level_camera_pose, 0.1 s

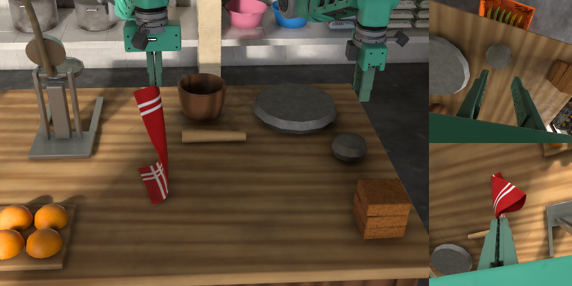R -120 576 1060, 1 100 -10, -100 1 -5, 2. L 334 636 1140, 0 100 0, 5 0 -100, 40. Base. Camera 807, 0 56 83, 100 0 0
R470644515501600490400501495002 L584659535500600500505500400040 B500500500

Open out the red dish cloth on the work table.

R479654516502600493400501495000
